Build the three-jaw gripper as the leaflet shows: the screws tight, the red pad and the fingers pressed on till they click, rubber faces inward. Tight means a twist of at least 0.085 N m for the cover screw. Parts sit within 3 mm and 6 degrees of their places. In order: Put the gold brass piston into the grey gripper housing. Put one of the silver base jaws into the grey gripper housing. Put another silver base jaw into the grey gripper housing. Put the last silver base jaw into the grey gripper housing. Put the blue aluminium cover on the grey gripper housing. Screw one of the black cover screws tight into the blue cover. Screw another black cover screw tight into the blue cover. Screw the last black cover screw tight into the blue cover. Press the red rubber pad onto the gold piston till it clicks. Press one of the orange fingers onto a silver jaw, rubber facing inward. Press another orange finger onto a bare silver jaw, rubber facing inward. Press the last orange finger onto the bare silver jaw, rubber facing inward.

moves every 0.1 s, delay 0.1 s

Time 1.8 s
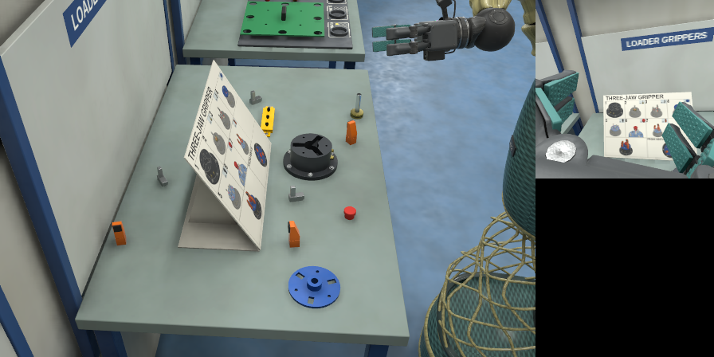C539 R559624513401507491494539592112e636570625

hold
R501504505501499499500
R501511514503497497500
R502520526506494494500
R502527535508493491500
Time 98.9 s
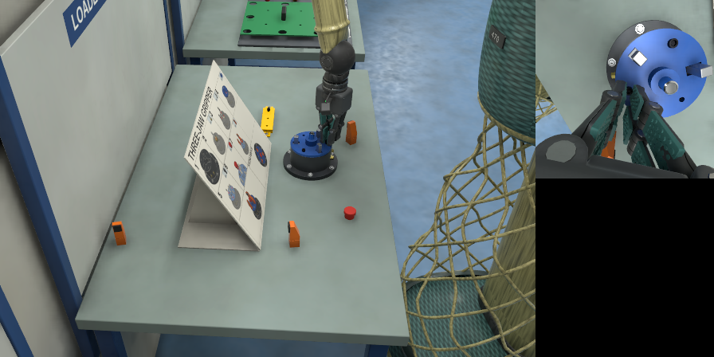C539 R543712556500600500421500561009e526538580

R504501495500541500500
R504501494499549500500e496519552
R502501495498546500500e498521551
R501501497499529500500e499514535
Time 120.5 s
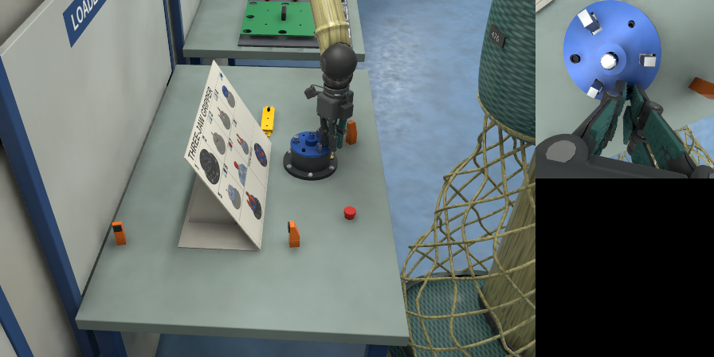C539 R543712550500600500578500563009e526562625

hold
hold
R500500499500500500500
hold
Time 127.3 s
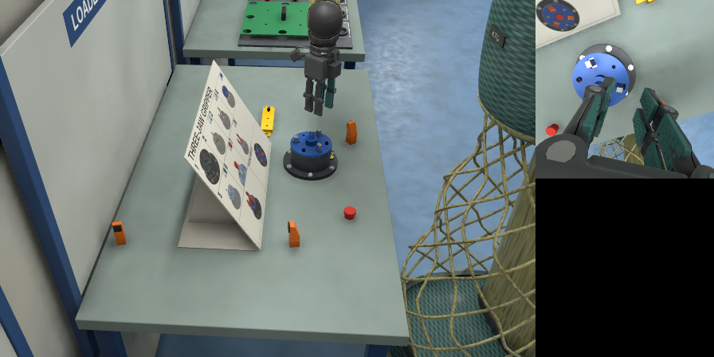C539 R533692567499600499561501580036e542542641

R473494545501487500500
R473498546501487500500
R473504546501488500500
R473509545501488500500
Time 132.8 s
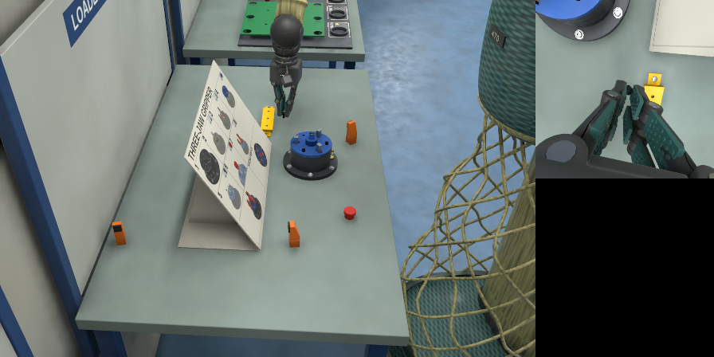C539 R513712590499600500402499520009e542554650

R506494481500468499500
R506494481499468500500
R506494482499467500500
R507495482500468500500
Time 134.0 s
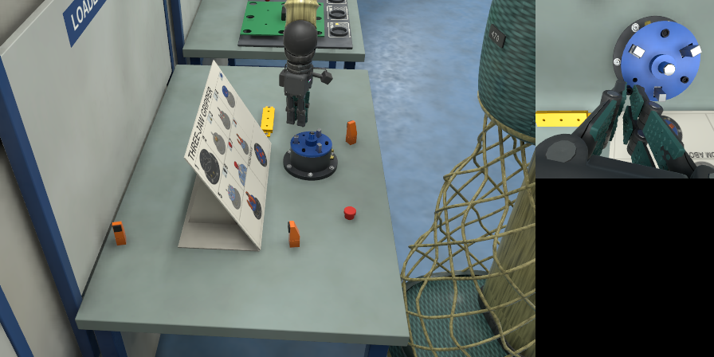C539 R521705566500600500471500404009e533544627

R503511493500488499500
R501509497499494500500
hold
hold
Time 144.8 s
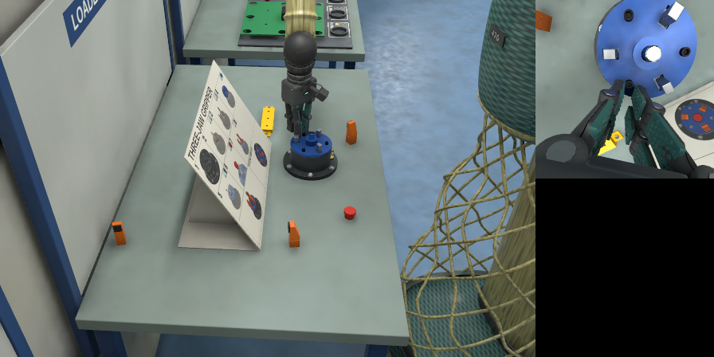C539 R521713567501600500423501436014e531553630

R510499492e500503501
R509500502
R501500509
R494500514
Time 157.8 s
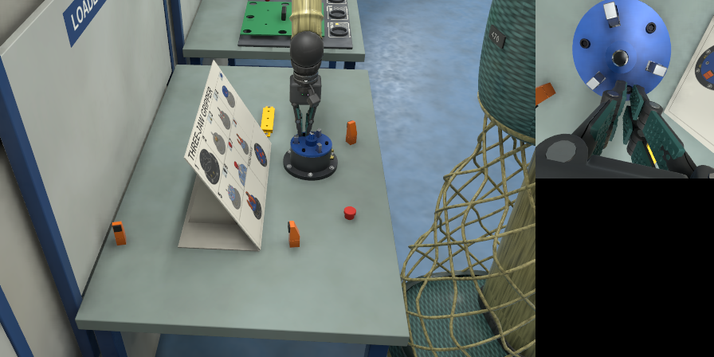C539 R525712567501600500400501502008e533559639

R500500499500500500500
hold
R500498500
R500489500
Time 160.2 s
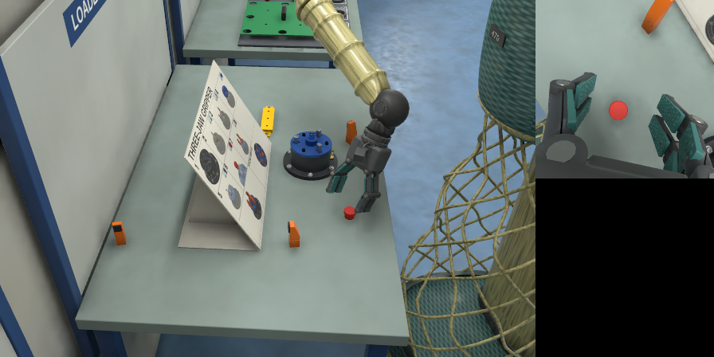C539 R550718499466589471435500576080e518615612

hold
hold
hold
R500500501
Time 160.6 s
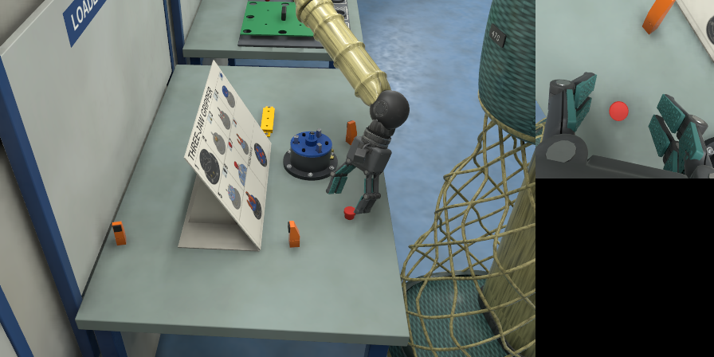C539 R550718499466589471435500576080e518615612

hold
hold
hold
R501509499499500500466
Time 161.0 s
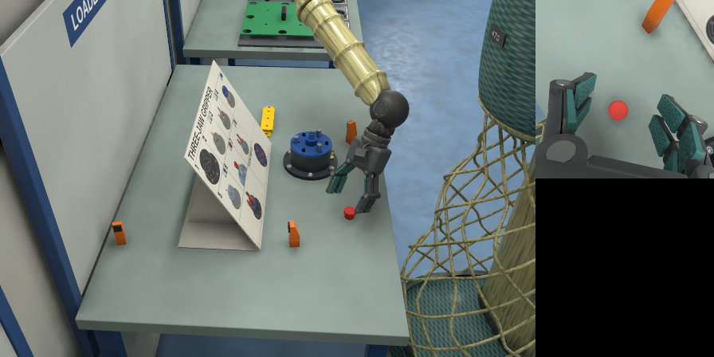C539 R550718499466589471435500576080e519615612

R501518498
R500520498
R500517499
R501510500
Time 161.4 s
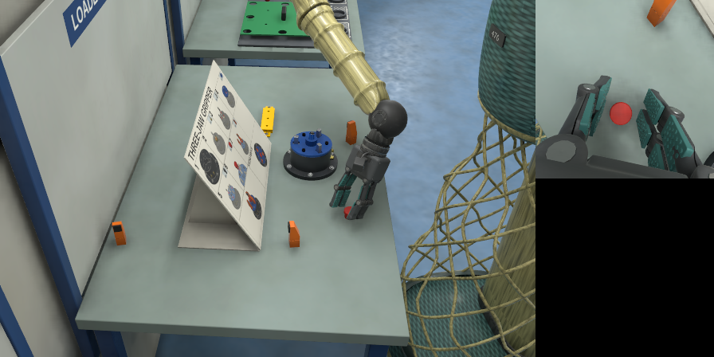C539 R550725498466589470435501576046e519620611

hold
hold
R500500500500500500460
R500500500500500500460
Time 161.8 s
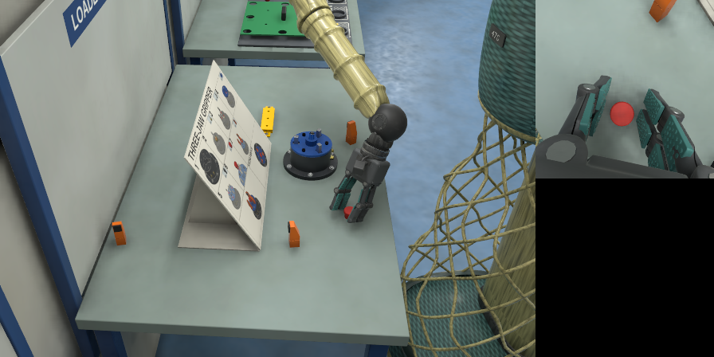C539 R550726499466589470435501576046e520621611

R500500500500500500460
R500500500500500500472
hold
hold
R501488499
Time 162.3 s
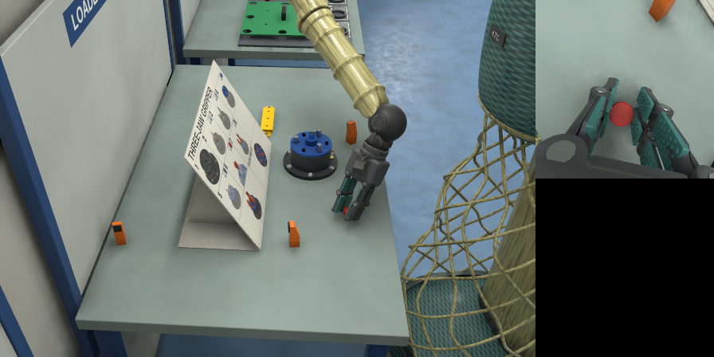C539 R550727499466589470435501576028e520621611

R500475500
R499463502
R499456505500499500500
R495455515501498500500e503464524
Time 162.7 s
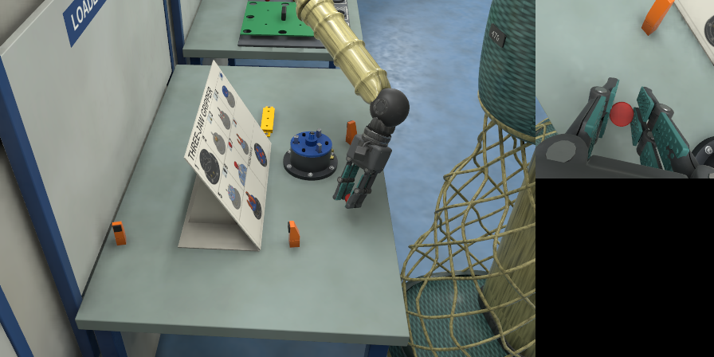C539 R550714499466589470435501576028e519614613

R492459527501497500500e509461540
R490468537500496500500e517463549
R488477544500496500500
R486484548500495499500
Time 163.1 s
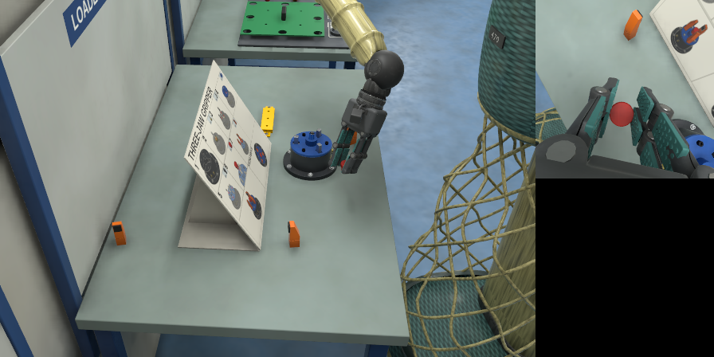C539 R546698513467589468431500572028e522598629

R486490549500495499500
R486494549500495500500
R487497549500495500500
R487501549500495500500
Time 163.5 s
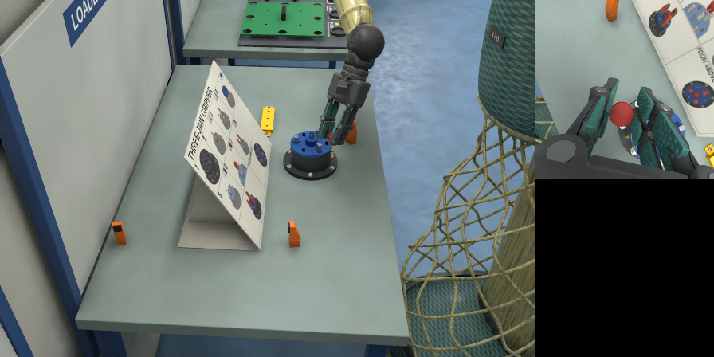C539 R540694534470589465425501567028e538587655

R487503546500495500500
R490503537500496500500
R492502527501498499500
R495501514
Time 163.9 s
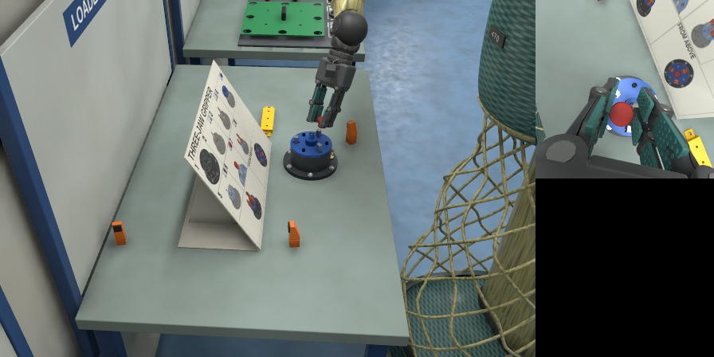C539 R535695553472589463421501561028e556581675

R498501503501500500500
hold
R501500499
hold
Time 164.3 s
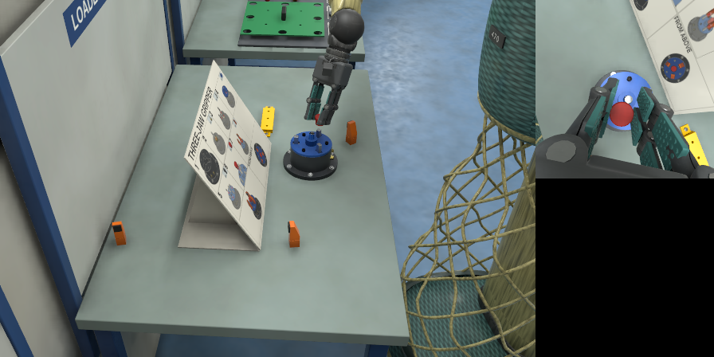C539 R534696555473589464421501561028e559580677

hold
R493501496
R487503493
R487507493
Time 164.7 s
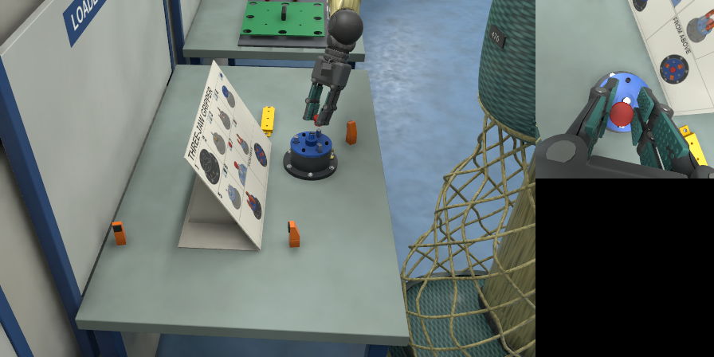C539 R533696554472589463421501561028e558580676

R491509495
R496506497
R499502499
hold
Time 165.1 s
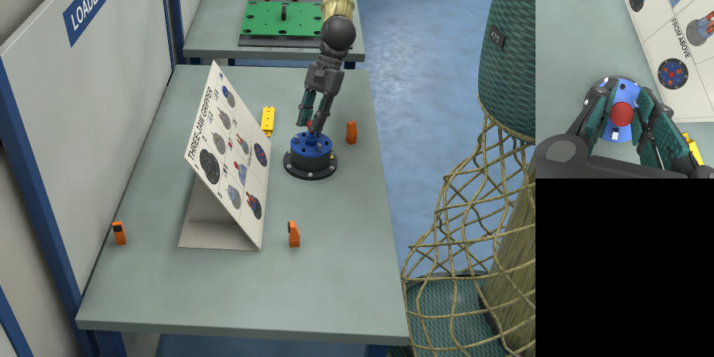C539 R528699552473589464421501561028e554580672

hold
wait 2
R500501500
R500503500500499500500
R500504499
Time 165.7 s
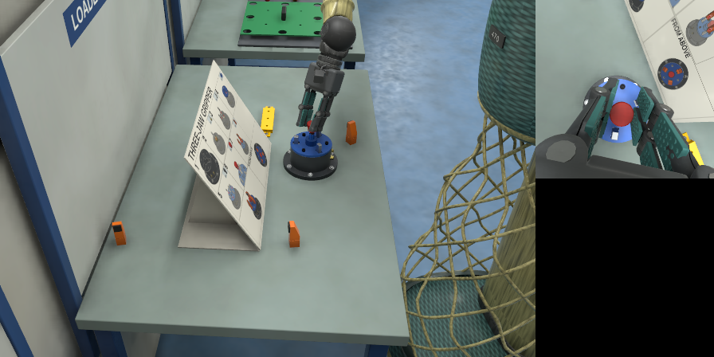C539 R528699552473589463421501561028e554581672

R500504499
R500503500
R501502500
R501503500
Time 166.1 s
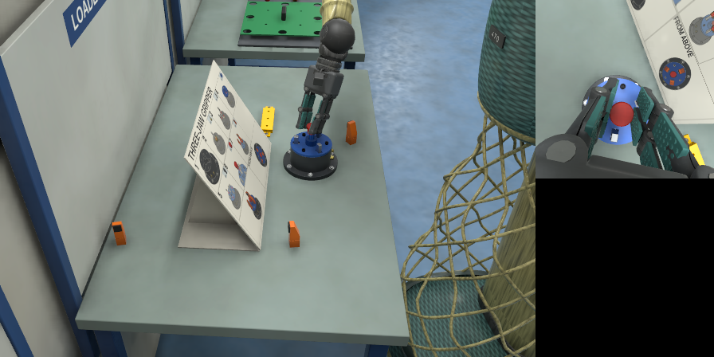C539 R528701552473589463420501561028e553581672

R500505499
R500506500
R500507500
R500505500
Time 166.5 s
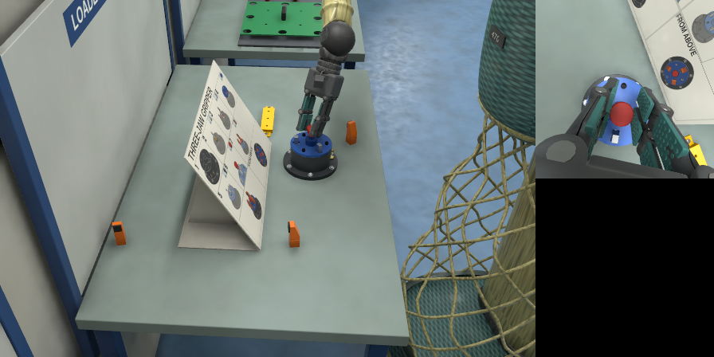C539 R528703552473589463420501561028e553583672

R500504500
R500504500
hold
hold
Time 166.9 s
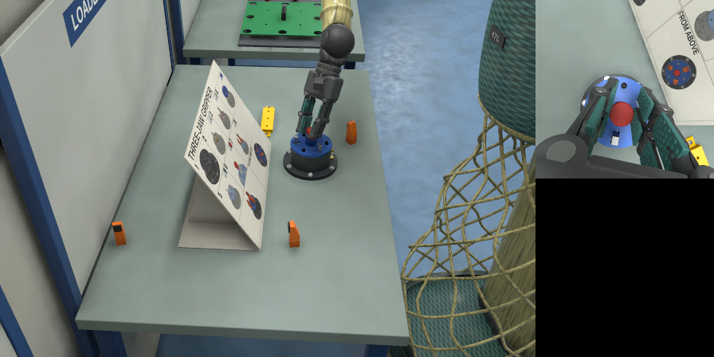C539 R528704552473589463420501561028e552584671

R500502500
R501501500500500500514
R500500500500500500511
R500500500
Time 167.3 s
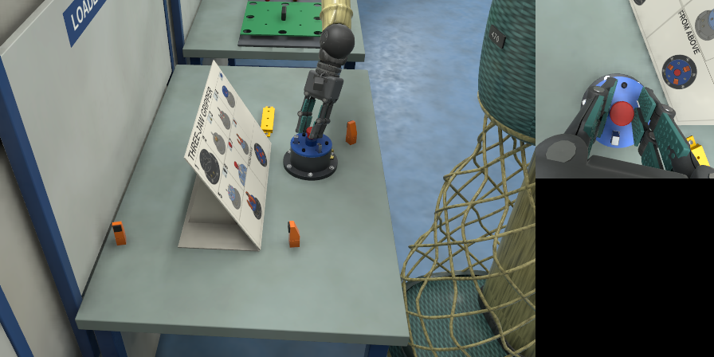C539 R529704552473589463421501561039e552584671

hold
R500498499500500500540
R499490497500501500540e502498501
R497484492500503500540
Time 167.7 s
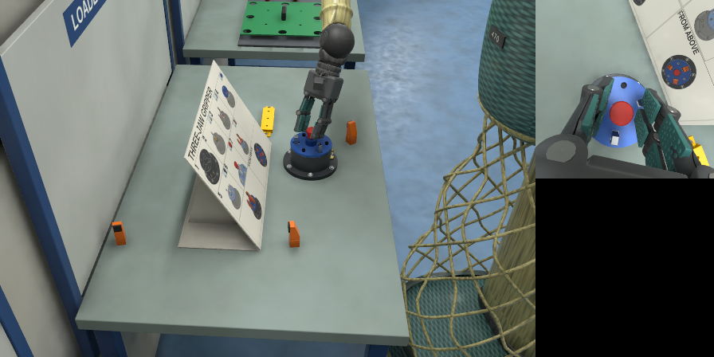C539 R528704552473589463421501561047e552584672

R491488479501507500500
R485496464501511501500
R481502456500514501500
R479503454500515501500
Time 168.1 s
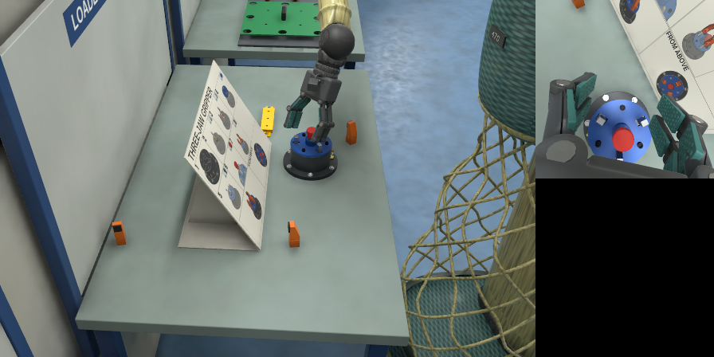C539 R524700541468589467429500571080e545584664

R481502454500515500500
R481502454500515501500
R480502454500515501500
R480502453500515501500
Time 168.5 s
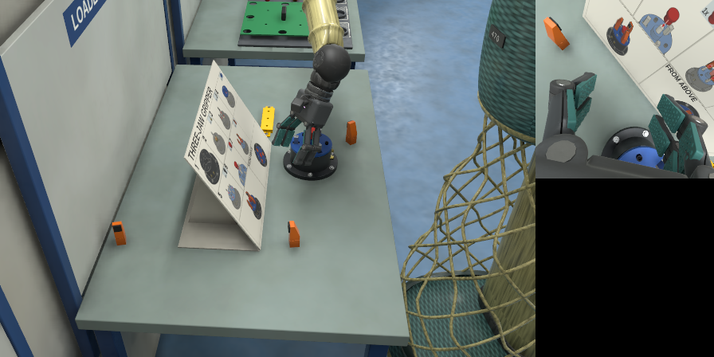C539 R515701521461589476447500585080e529590642

R485502453500515501500
R491502452499515501500
R499502451500516501500e482519444
R505503451500516501500
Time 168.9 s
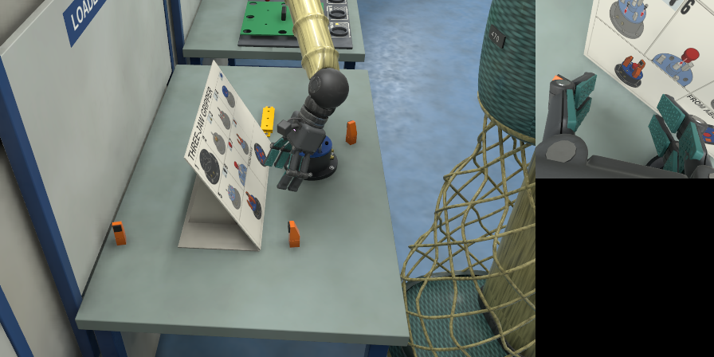C539 R509702500456589485469500595080e519596618

R510503453500515501500
R513503457500513501500
R511508469500509501500
R507512482500505501500
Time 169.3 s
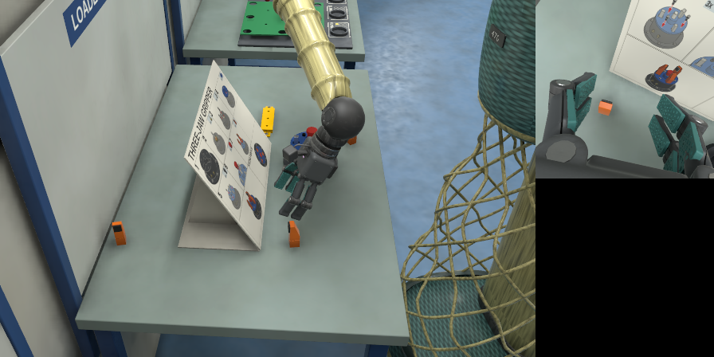C539 R514704480454589495490500599080e514604593

R503509493
hold
hold
R501500500500500500500
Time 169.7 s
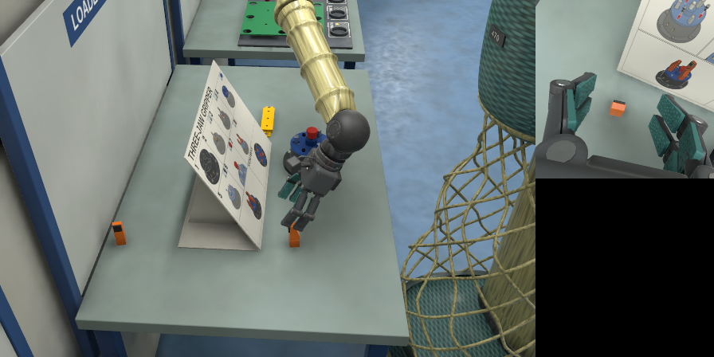C539 R515707477453588497493500600080e513608586

R500501500500500500460
R500508498500498500460
R500516497500497500460
R500519498500497500475
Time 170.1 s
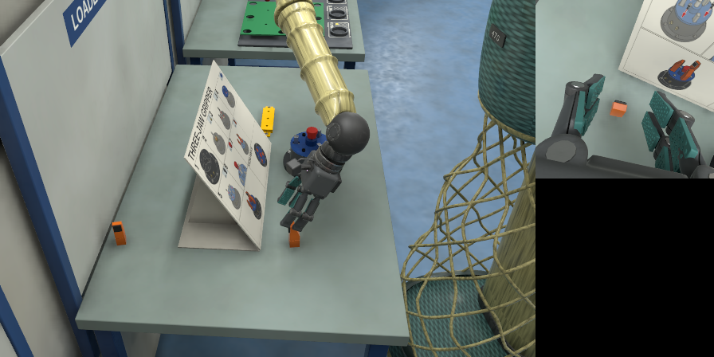C539 R515709476453588496491500600050e513609586

R501519499
R500519500
R500517501
R501510500
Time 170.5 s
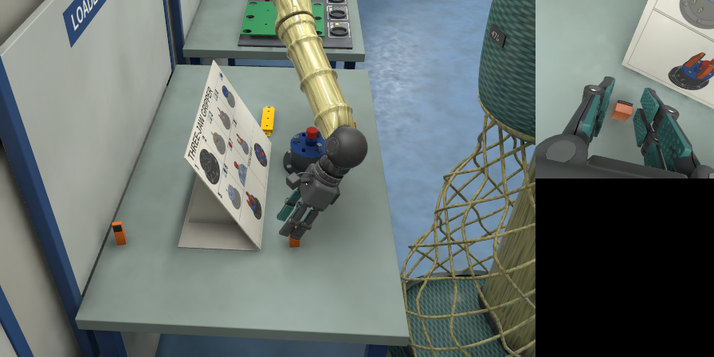C539 R515718476453588495489500599038e514614584

hold
hold
R500500500500500500463
hold
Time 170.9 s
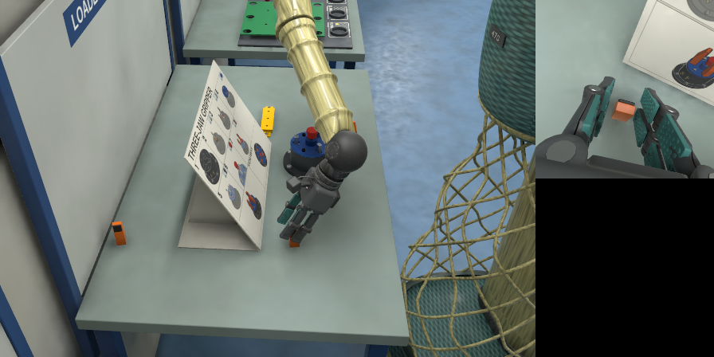C539 R515719476453588495489500599037e514616584

hold
hold
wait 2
R500487500
R500473500
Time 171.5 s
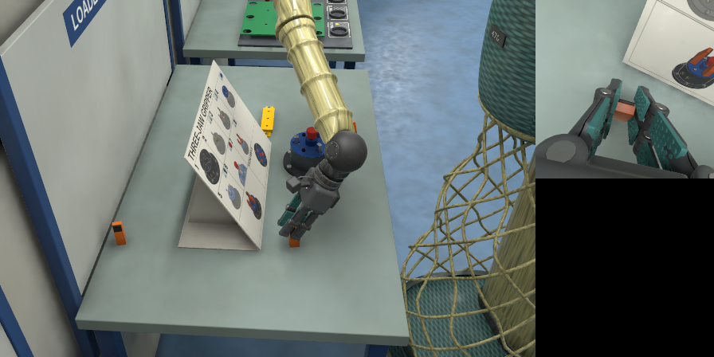C539 R515719476454588495489500599020e514616584

R501459501
R502452505500499500500
R503448512500496500500
R505451520500494500500
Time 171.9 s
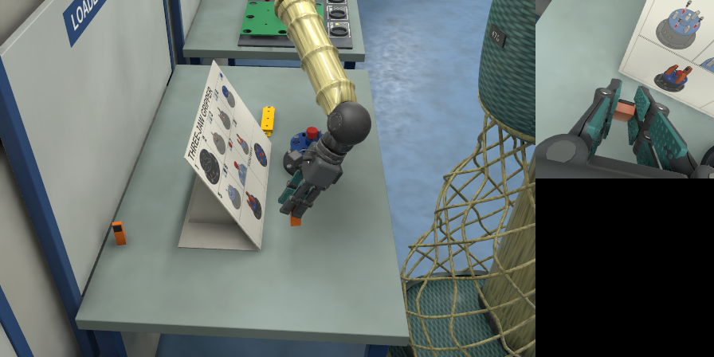C539 R516701478453588494487500599020e513605588

R507457531500491500500
R509465540501488500500e510473554
R511473546501486499500
R511481549500485499500
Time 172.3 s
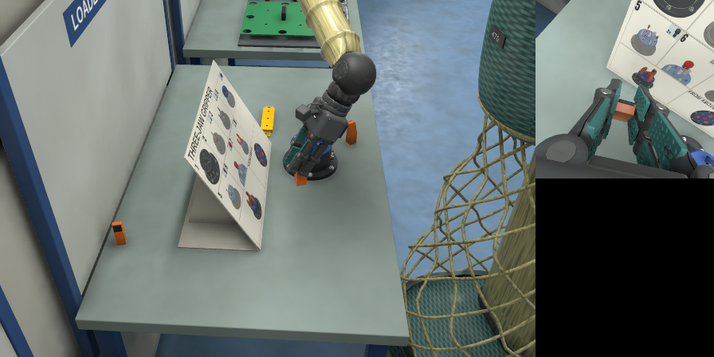C539 R519683493454588487472500596020e515590606

R512487551500484500500
R513492553500484500500
R513496553500484499500
R513500553500484499500
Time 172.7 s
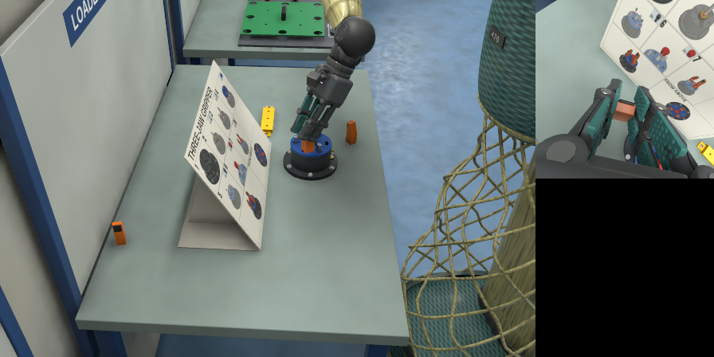C539 R523678512458588477453500588020e526583635

R513505553500484500500
R513509552501484500500e550502563
R512512551501484499500
R512515550500485499500
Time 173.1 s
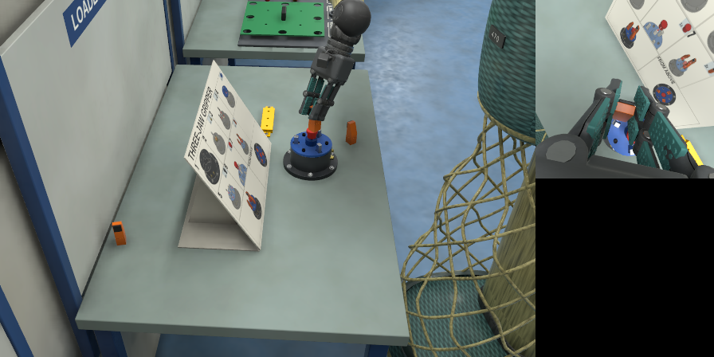C539 R529681539466588467430500571020e546582665

R512518548500486499500
R511521544500487500500
R507524528501491500500
R503525513501495500500
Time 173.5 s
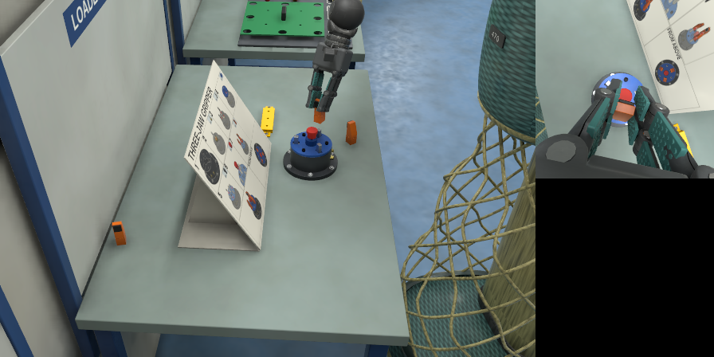C539 R534689559473588460417500556020e570584686

R500516503
hold
hold
hold
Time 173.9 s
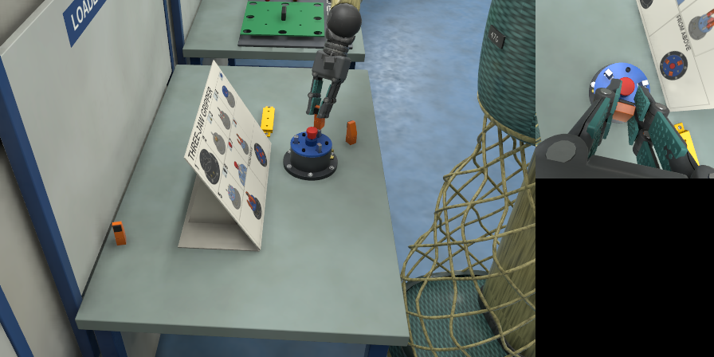C539 R534695561475588460416500554020e571586687

hold
hold
R500500498
R500499498
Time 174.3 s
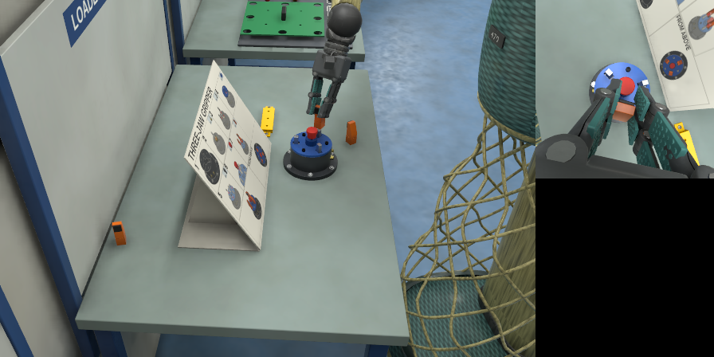C539 R534695561475588460416500554020e572586687

hold
hold
hold
R500501500
R501503500
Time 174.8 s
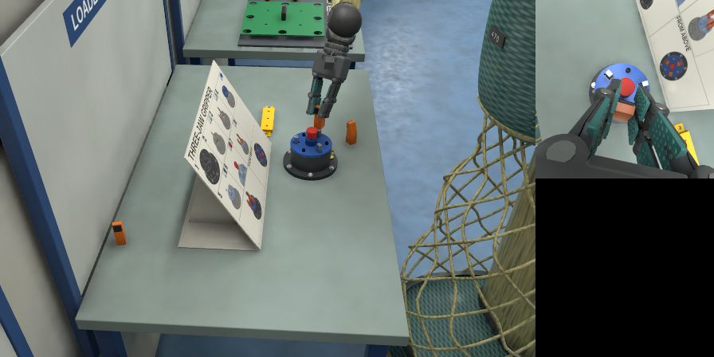C539 R534695560475588460416500554020e571586687

R501504499
R500504499
R500503500
R500502500
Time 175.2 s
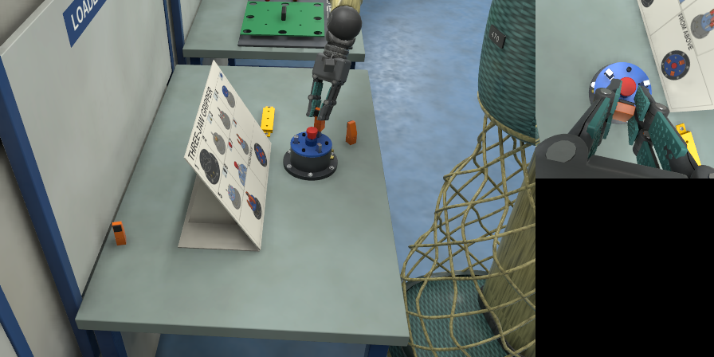C539 R534697560475588460416500554020e570587686

R500502500
R500502500
R500503499
R500504499
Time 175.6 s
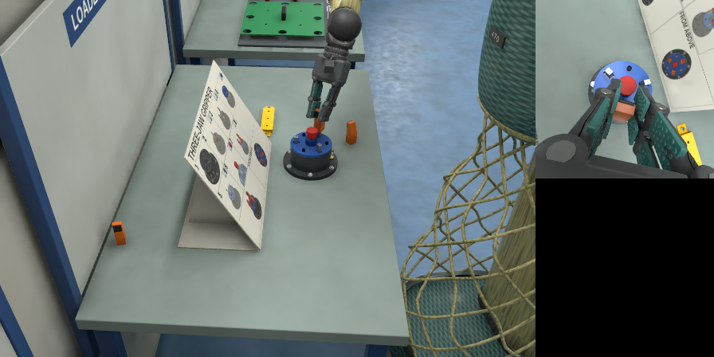C539 R534698561475588460416500554020e570587686

R501505500
R501506500
R501506500
R500505499
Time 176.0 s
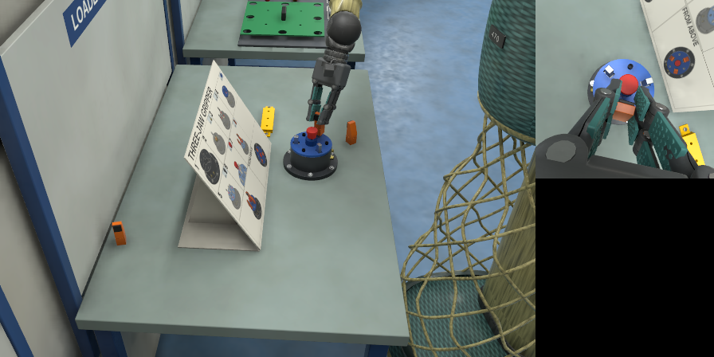C539 R534700561475588460416500554020e569589686

R500504499
R500505499
R501505500
R501504500
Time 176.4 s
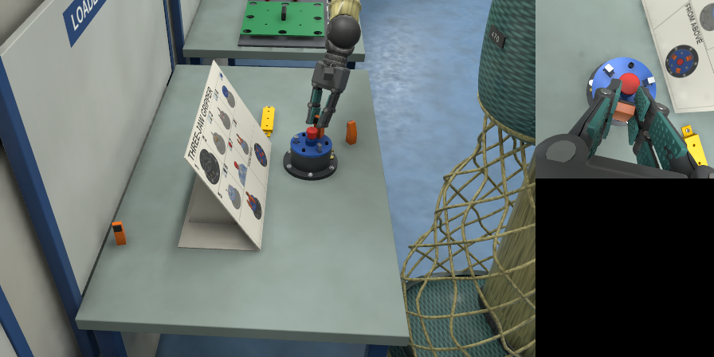C539 R534702561475588460416500554020e568590685

hold
hold
R500502500
R500501500500500499514e500502499
R500501499500500499510e500503500
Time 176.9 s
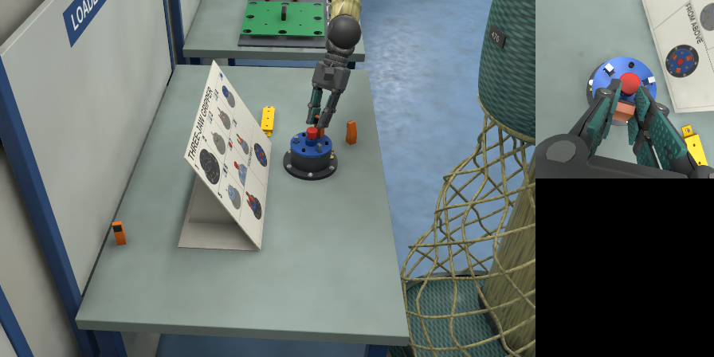C539 R534702561474588460416500554020e568590685

R500500499
hold
R501498500
R500490500
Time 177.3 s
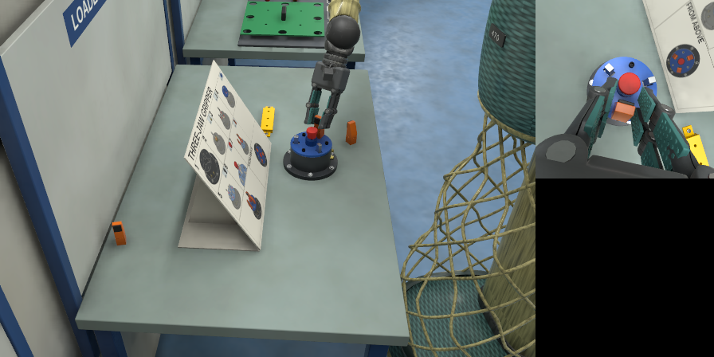C539 R534703560475588460416501554030e568590685

R501481500500499500540
R505478502500495500540
R510481505501489500540
R515487509501481500536
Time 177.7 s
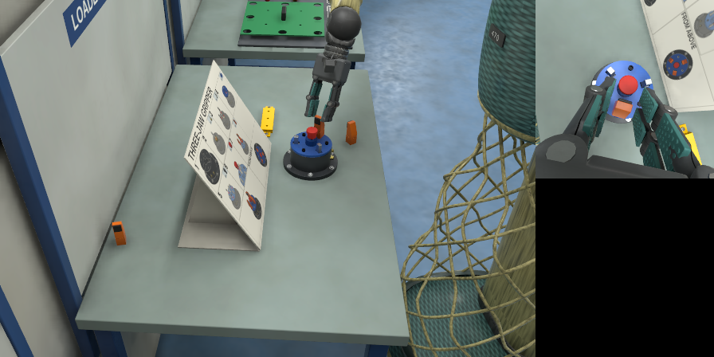C539 R535696561476588459414500551044e572587687

R519493512501475500500
R520497513501473499500e514485506
R520499513501474499500e511487504
R521501514501473499500e509488504
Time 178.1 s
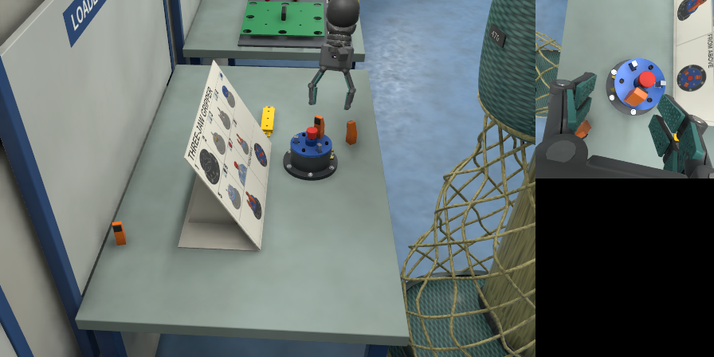C539 R543692566491589455402500519080e579580691

R522503514501472500500e507493503
R523507515501471500500e504497502
R523510516501470499500
R521515515501472499500
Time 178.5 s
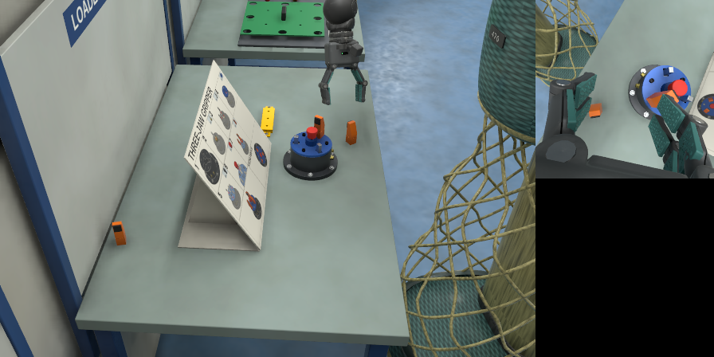C539 R552694573509589456402499478080e583577693

R518521512501476499500
R513525509501484500500
R507525504501491500500
R504518502
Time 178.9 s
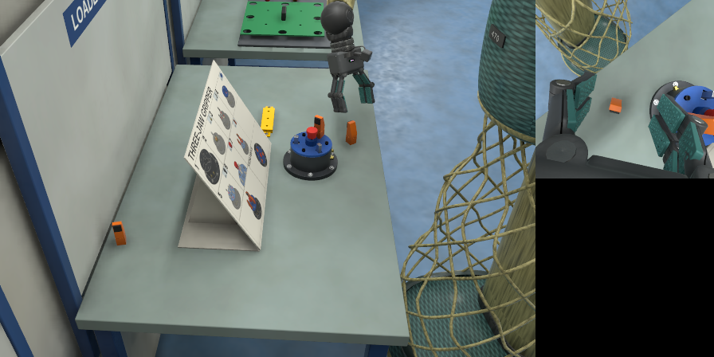C539 R559701578523590462415500448080e578578690

R501508500
hold
hold
hold
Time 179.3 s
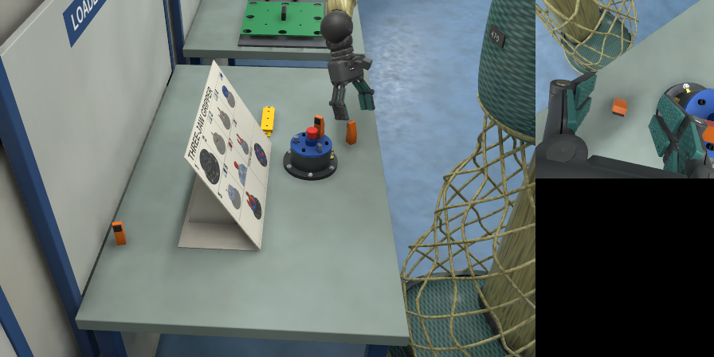C539 R560707579525590464418500443080e574578688

hold
hold
R501499501
hold
